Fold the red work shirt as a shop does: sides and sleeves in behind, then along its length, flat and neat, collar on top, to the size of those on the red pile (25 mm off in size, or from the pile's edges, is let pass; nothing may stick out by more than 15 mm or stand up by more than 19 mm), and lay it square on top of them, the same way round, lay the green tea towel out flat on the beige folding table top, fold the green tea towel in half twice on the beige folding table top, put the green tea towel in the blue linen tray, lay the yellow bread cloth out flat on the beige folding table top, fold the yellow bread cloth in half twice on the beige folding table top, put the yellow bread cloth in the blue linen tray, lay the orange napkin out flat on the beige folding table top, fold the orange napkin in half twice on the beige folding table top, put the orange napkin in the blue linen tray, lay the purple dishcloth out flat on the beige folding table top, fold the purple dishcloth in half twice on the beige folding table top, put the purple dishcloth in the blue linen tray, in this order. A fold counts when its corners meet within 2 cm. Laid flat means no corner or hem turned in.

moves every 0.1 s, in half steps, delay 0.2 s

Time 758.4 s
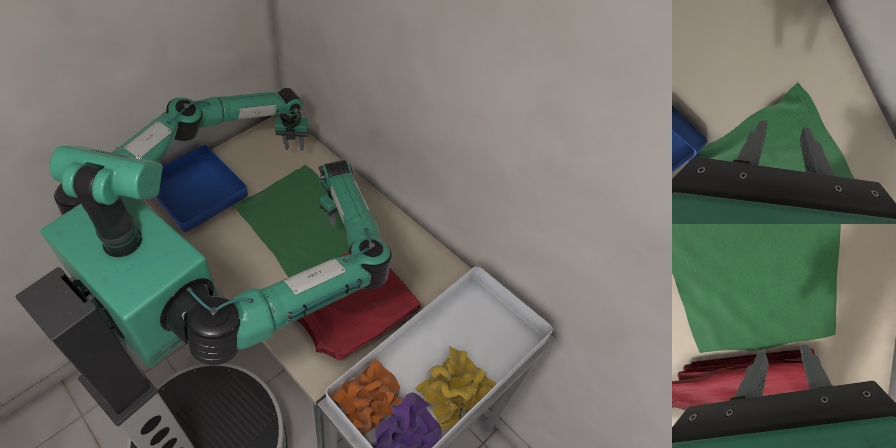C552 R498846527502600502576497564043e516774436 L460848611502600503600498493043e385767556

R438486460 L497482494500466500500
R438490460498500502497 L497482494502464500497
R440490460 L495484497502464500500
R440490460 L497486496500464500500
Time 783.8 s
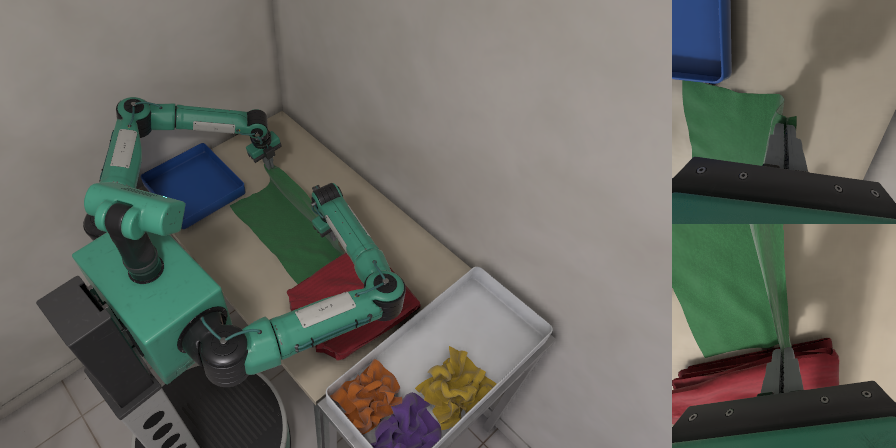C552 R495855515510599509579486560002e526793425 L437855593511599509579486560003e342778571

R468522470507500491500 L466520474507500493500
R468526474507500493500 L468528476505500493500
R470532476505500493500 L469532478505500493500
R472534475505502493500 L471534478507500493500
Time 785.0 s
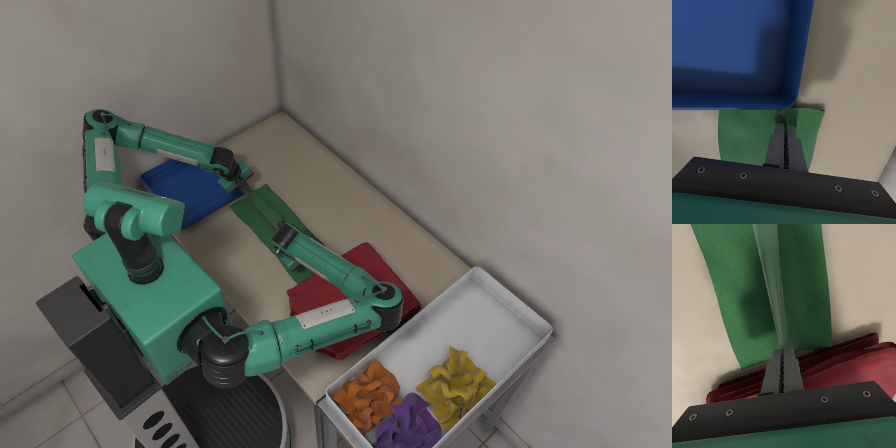C552 R476873500526594522575466556002e526803423 L418873579527594522575465556003e317786566

R497504494500500498500 L495506497502500500500
hold
hold
hold
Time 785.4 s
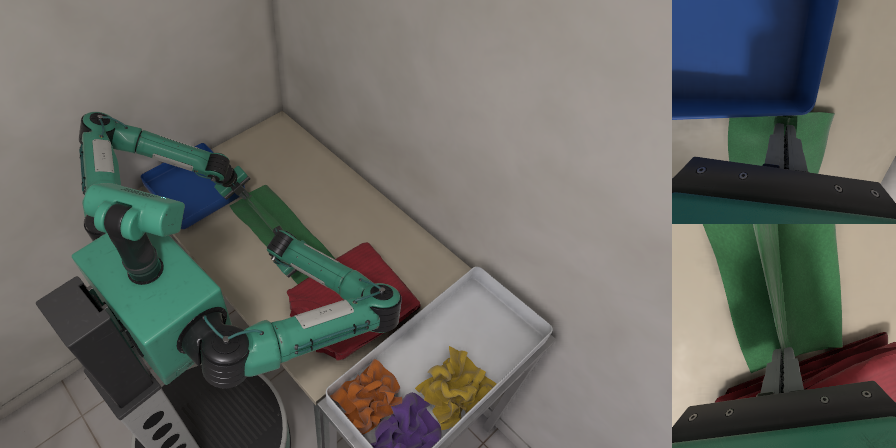C552 R474876499528593524575464556002e525806424 L416876577528593523574463556003e314788565

R499500496 L498500498
R499502496 L495502497502500500500
R497508496502500498500 L491506493
R495510497 L488508489504498497500
R495510495504500497500 L488510487e494500499
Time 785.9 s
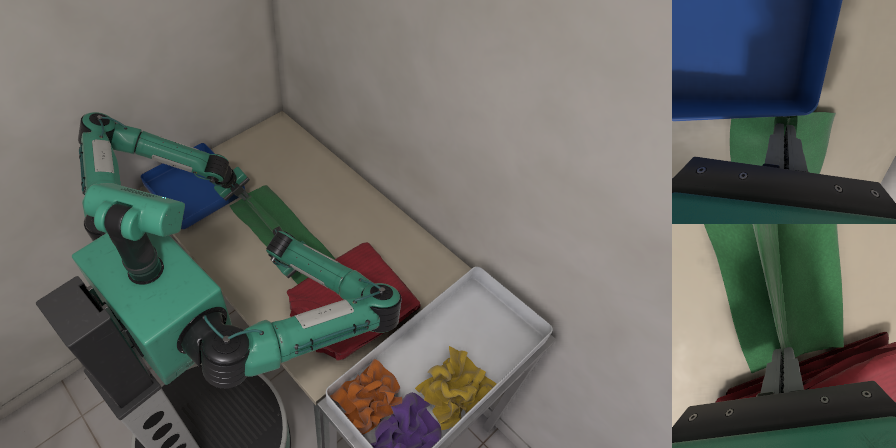C552 R473876498528593524575463556002e525806424 L415877577529593524574462555003e314788565

R497510496 L488510487504500497500
R497508496502500498500 L490506489
R497506496 L493504491
R497502496502500498500
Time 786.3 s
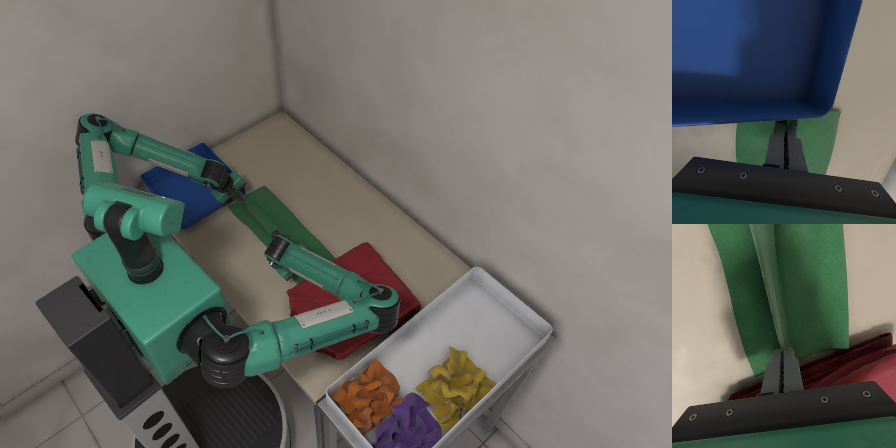C552 R472879498530592525574461555002e524807424 L413879575531592526573460555003e312788564

hold
L500498498
hold
hold
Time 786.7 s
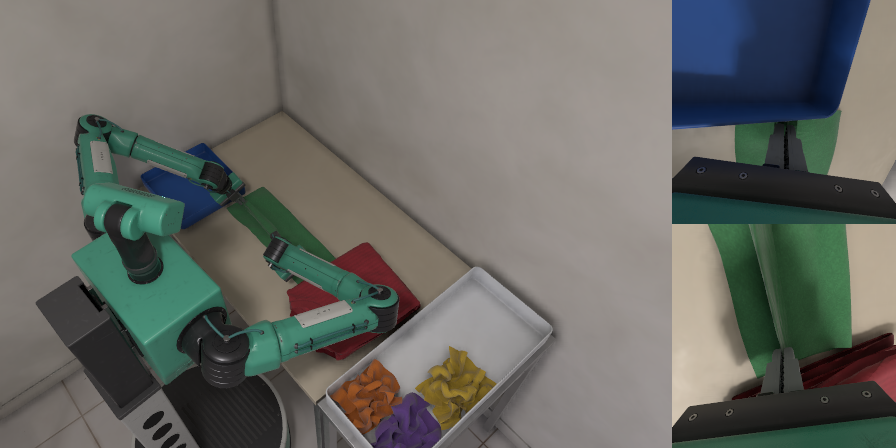C552 R472880498530592526574460555002e524808424 L412880574531592526573460555003e311789564

hold
R502498498 L500498500
L502500500
hold
L500498498
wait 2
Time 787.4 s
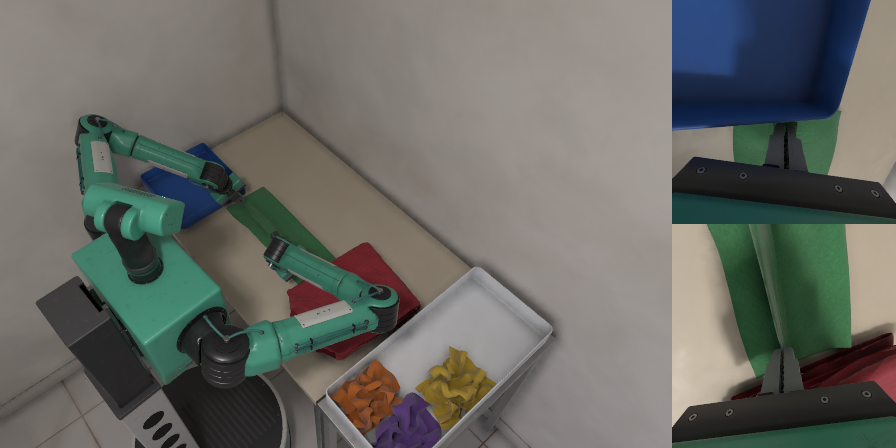C552 R472880498530592526574460555002e524808424 L412880574531592526573460555003e311789564

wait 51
R499498496500500500515 L497496496500500500506
R497498494500500500506
R497496494500500500507 L497496494502500500510
R495496495 L497496494
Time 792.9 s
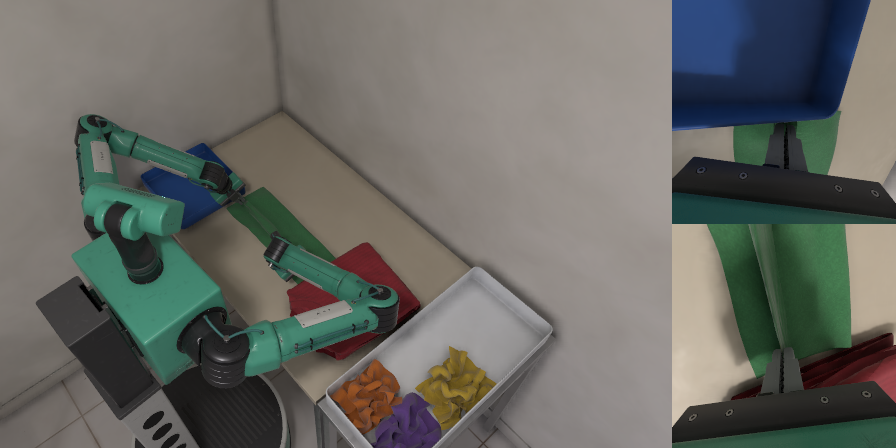C552 R472880498530592526574460555010e524808424 L412880574531592526573460555007e311789564

R495496495500500500514 L495496493500500500508
R493498493 L493496493
R493496491e499494506 L493496491
R488494487 L488494487
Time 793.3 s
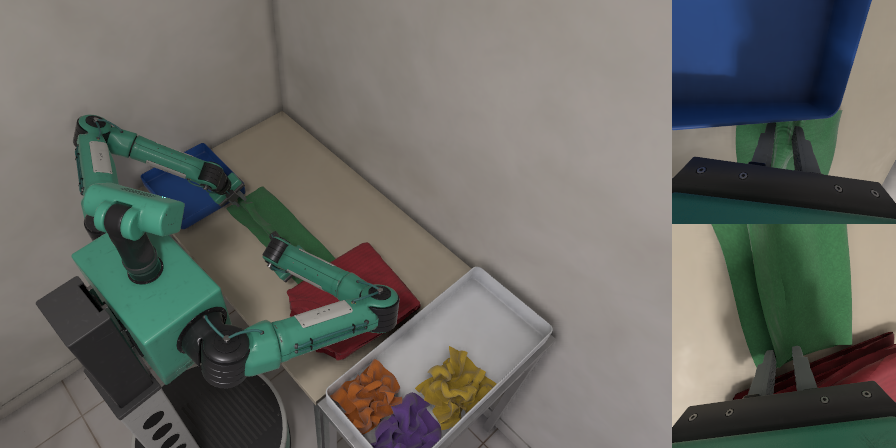C552 R471879497530592526574460555022e524808424 L411879574531591526573460555022e310789564

R486494486 L486492486
R484494486 L484492484
R484494486500500500504 L484492484500500500504
R484490484 L484490484
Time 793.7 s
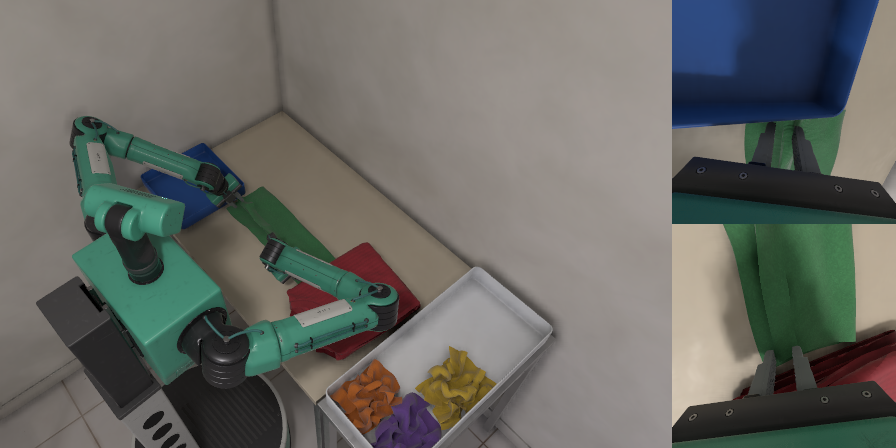C552 R469879495530592526574460555022e524807425 L409879572531592526573460555022e307789562

R484484484498502502500 L486484484499500504500
R486474488493500509500 L490474483493500509500e503484504
R487466492488500514503 L492466487488500514500
R489460493486500518500 L494458487486500518500
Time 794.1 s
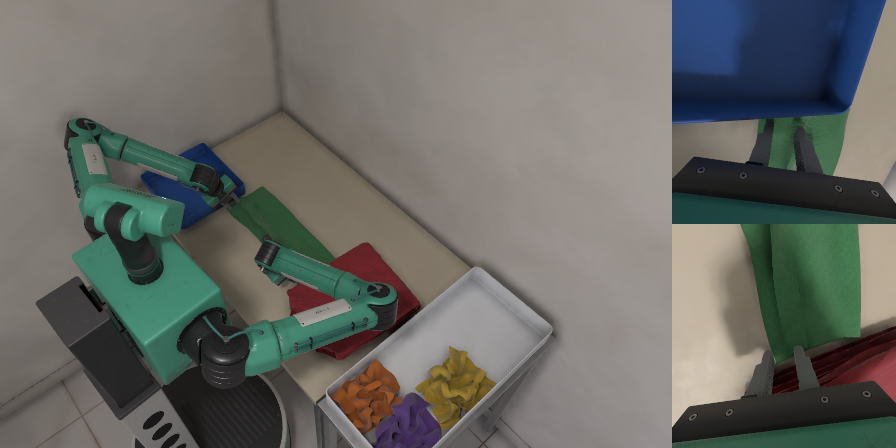C552 R465876492529592525574462555026e524807426 L405876568529592525574462555026e304788561

R489460493486500518500 L494460487486500518504
R491462493488500514500 L494460489486500516500
R491468495489500512500 L495468491489500512500
R494480497493500509500 L497478492493500509500
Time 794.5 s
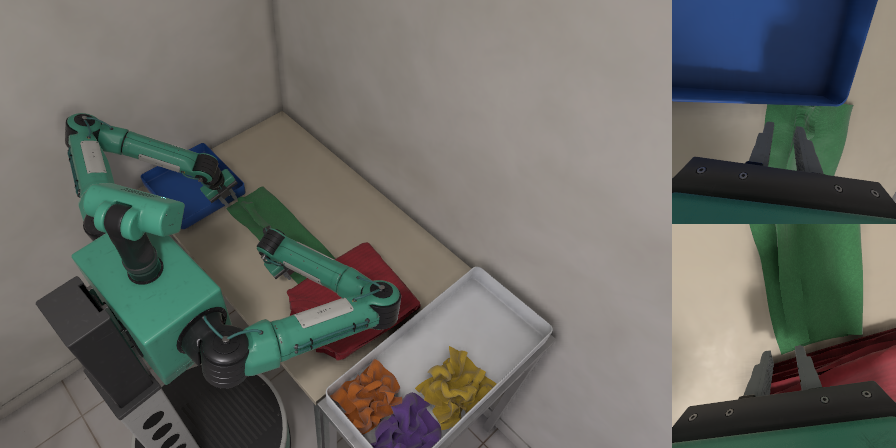C552 R463869491519597517578475558029e525804425 L404869566519597517577474558030e306785562

R497488496495500505500 L499486494
L499492496498500502500
R499498496500500500500
hold
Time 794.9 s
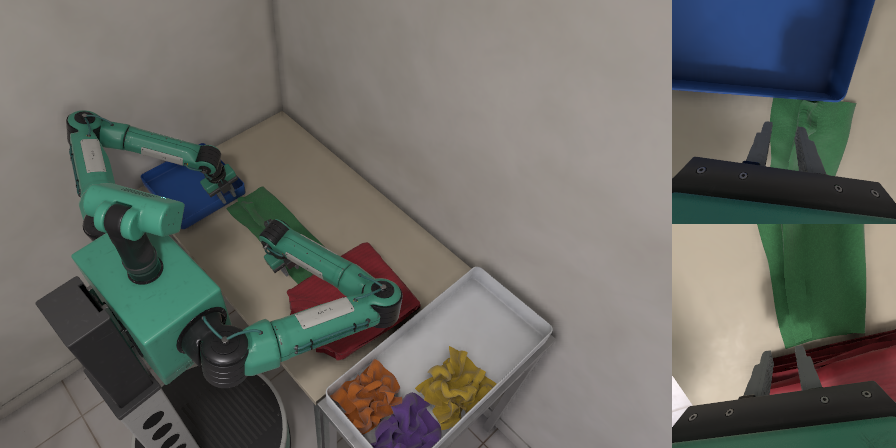C552 R462865491513599510579484559029e525802425 L404864565513599511579483559030e307784562

hold
R504500499498500502500 L506500501500500502503
R509502505499500504494 L513504504498498502493
R516506512495498507500 L524508511495498507500
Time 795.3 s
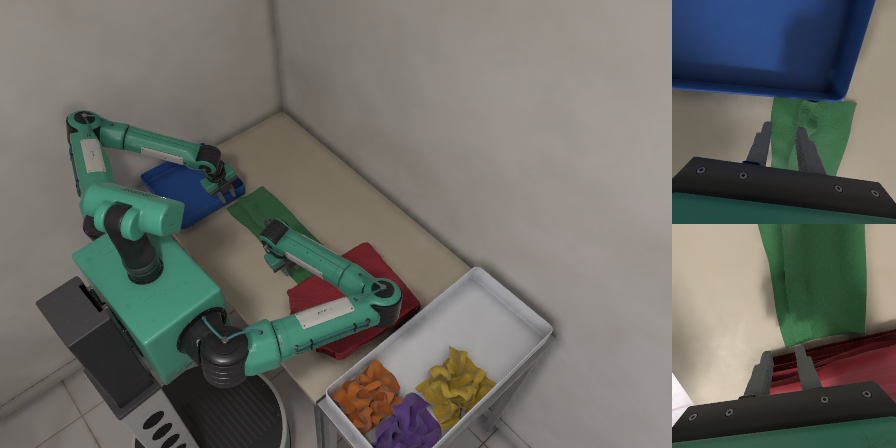C552 R462865491513599511579483559029e525802425 L403864565513599511579483559030e307784562

R523512519493496509487 L533510518491498509493
R530514524491496511500 L544512524489496512500
R534516528489496512480 L550516527490496514493e588492526
R535516532488496514500 L552518527490496514500
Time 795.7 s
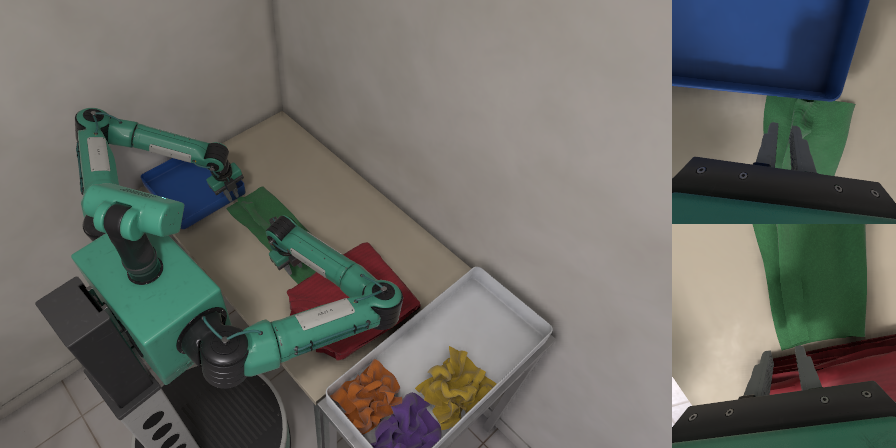C552 R465866494508599507579489561029e525803424 L408866568508599507579489561016e315783565

R533518532488496514500 L550518527490496514500
R526522525491498511500 L539522523491496511500
R521524517495498507500 L530524516493498507500
R513528508 L519526509
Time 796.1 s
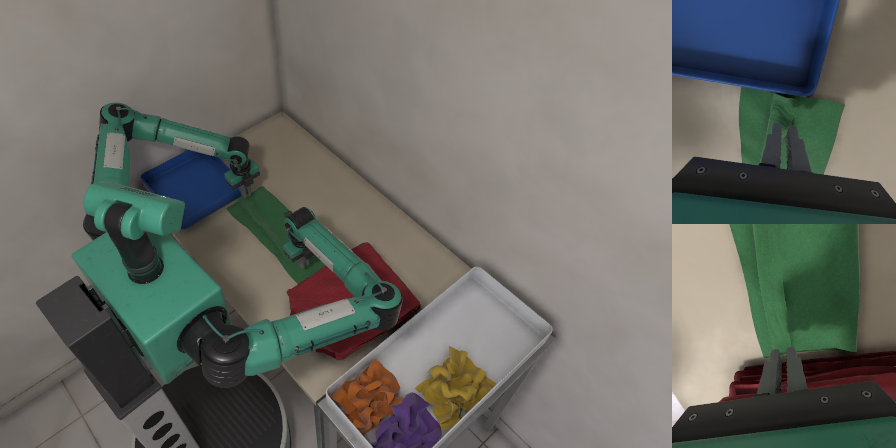C552 R473871501498600497577504563008e524805425 L420871575497600498577503564008e336783570

R508530503498500502503 L513526504500500500503
R504528501500500502503 L508526501500500500503
R504522501500500502496 L506522501500500502496
R502514502 L504514499
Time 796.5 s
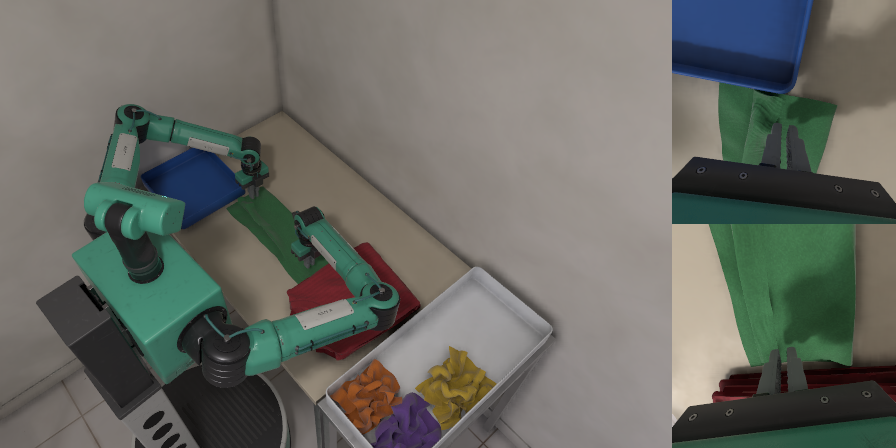C552 R476877503495600495577507564011e523809425 L424877577495600496576507564011e341786571

R502508500 L504506499
R500504498 L500502498
hold
hold
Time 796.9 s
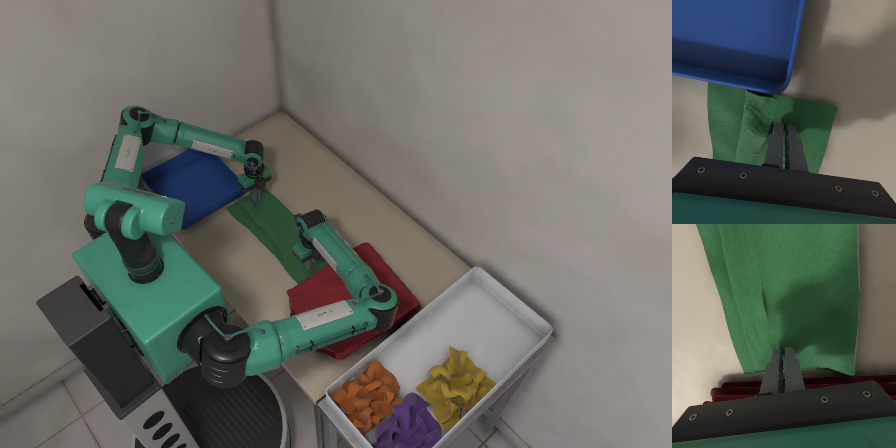C552 R476880504494600495577508564004e523810426 L425880578494600495576508564004e343787571

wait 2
R502498500 L500498498
R504500499 L500500498
hold
R502502498 L500500498
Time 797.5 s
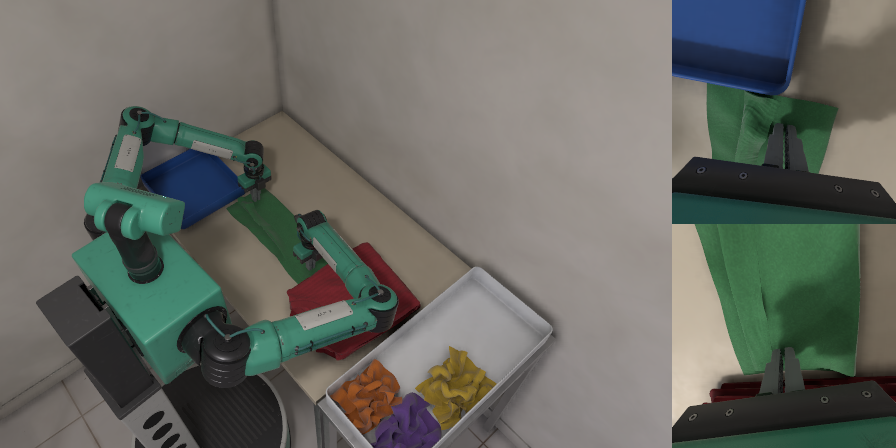C552 R476880504494600495577508564004e523810426 L424881578494600496576507564004e343787571

R500502498 L499500496
L499500496
R500500498 L500500498
R497502496500500500508 L499500496500500500510
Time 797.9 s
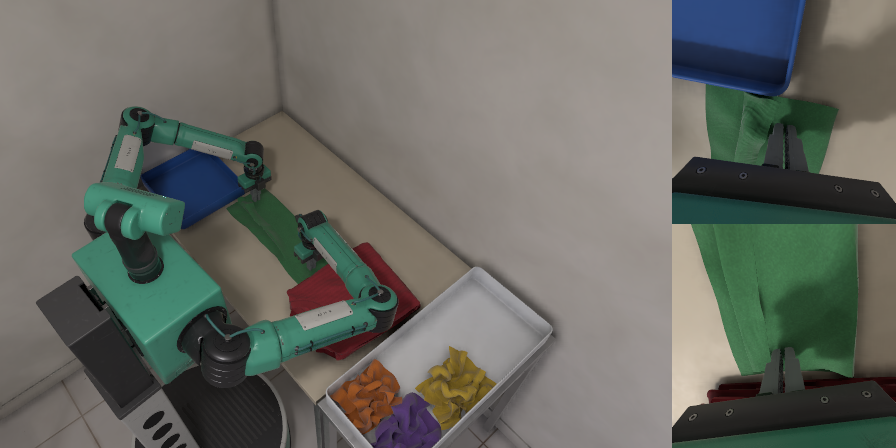C552 R477881504494600495577508564004e523810426 L424881578494600496576507564004e343788571

R495502493 L495500493500500498500
R493500491502500498508 L491500491502500498518
R493500491503500495500 L490500489504500497500
R491500491503500495508 L490500489504500497510
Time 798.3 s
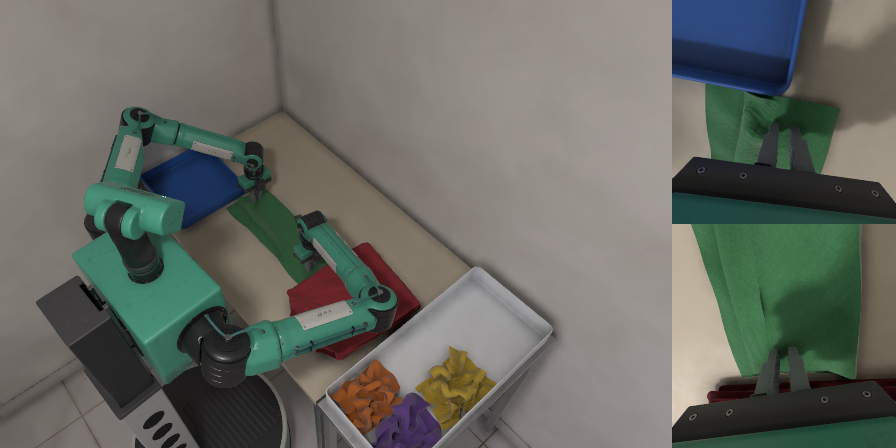C552 R476882504494600495577508564012e522810426 L424882577494600495576507564014e342788571

R493502491 L490500489504500497500
R493502491502500500509 L491502491502500498509
R493502491502500500500 L491502491
R493502491502500498508 L490500489502500498510
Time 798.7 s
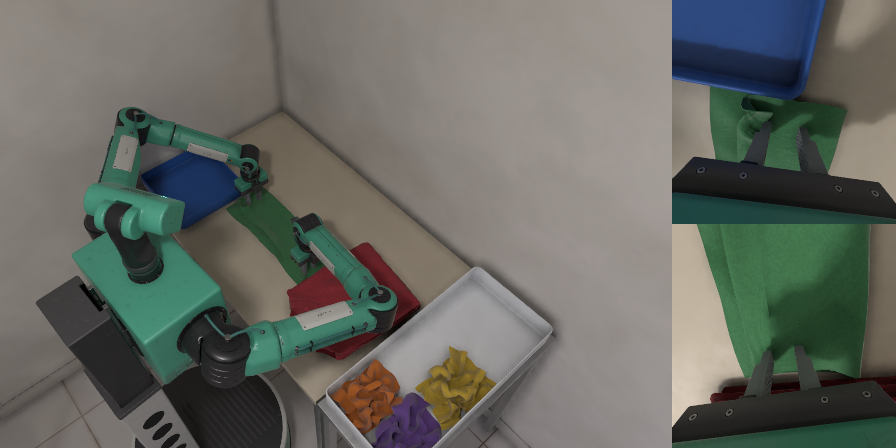C552 R474882502497600497577505564036e523811425 L422882576497600498576504564042e339788571

R493500491 L490500489
R493500491500500500508 L491502491500500500509
R493500491500500500500 L491500491500500500500
R493500491500500500508 L490500489500500500510
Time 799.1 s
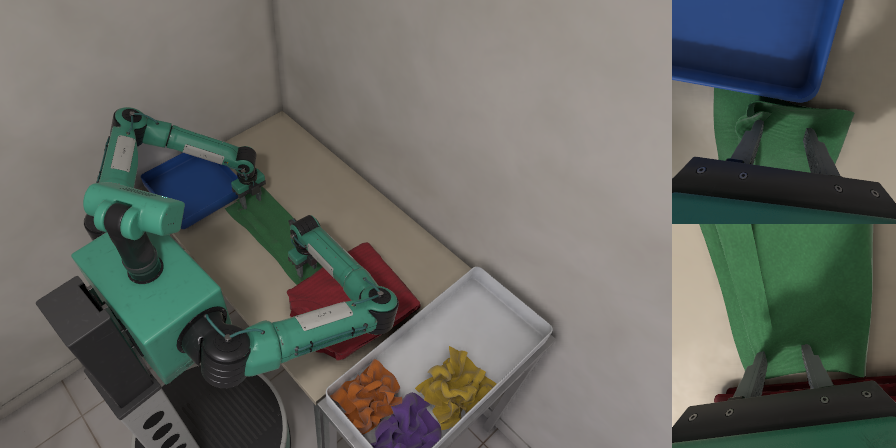C552 R473882501498600498577503564045e523811425 L420882574498600499576502564052e337788571

R493500491 L490500489
R493502491500500500508 L490500489500500500510
R493500491 L490500489
R493500491500500500508 L491500491500500500509
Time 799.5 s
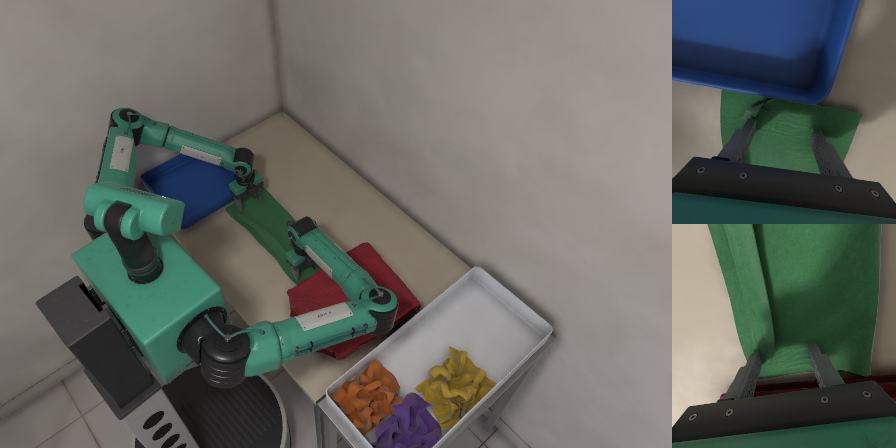C552 R471882500498600498577503564061e523811425 L419882573499600499576502564071e335788570

R493500491 L489500491
R493500491500500500508 L488500489500500500510
R493500491 L490500489
R493500493 L493500493
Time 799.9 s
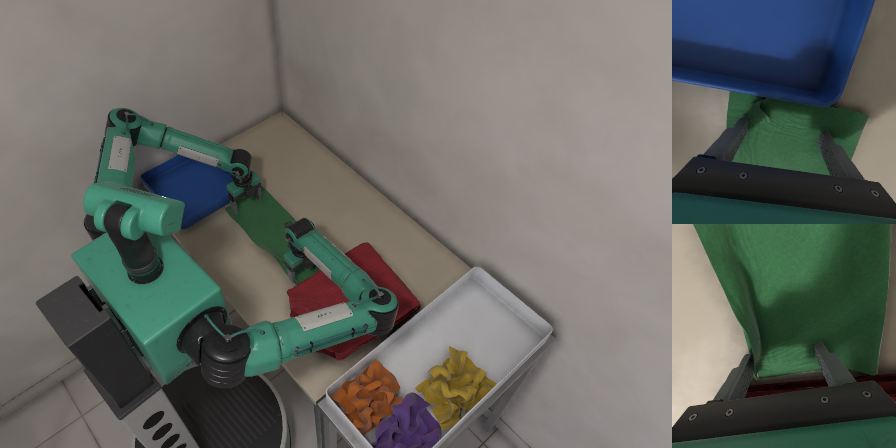C552 R470882499498600498577502564077e523811424 L417882571499600499576501564090e333788570

hold
hold
R500500498 L499500496
hold
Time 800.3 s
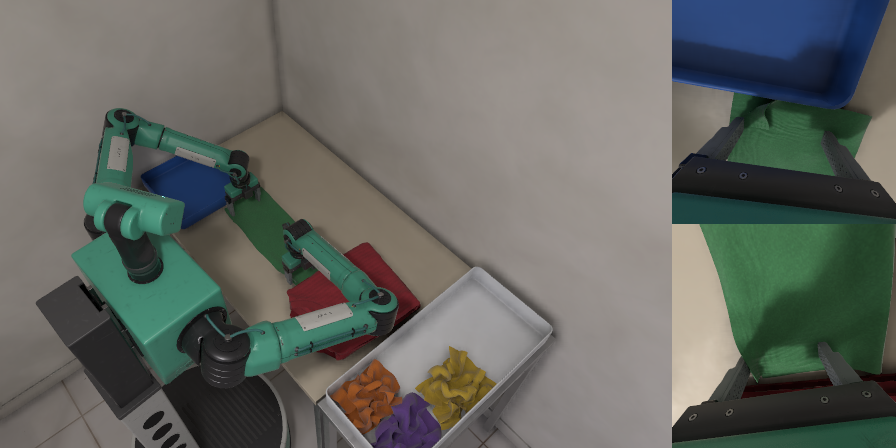C552 R469882498499600498577502564085e523811424 L415882570499600499576501564100e331788570

L499498496
R499496496 L500496498
R497492496 L500492498
R497486494 L500484498
R495478495 L502478498
R495474493 L500474498
R493474495502500500496 L499474496500504500487
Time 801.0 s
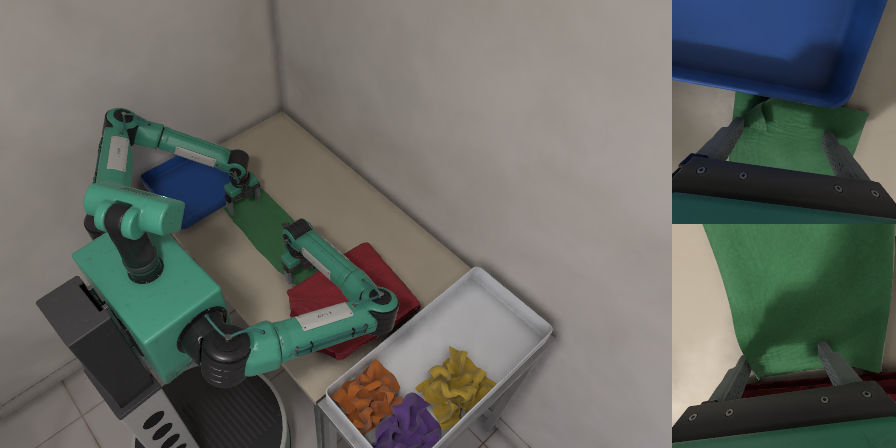C552 R468881497499600498577502564085e523810424 L415881570499600499576502564100e330787570

R494476497 L501480494500514502500
R494478501500500500495 L503486492499524504473
R493480505500498500500 L505492491499530504500
R493480507502498500494 L503494492498532502480
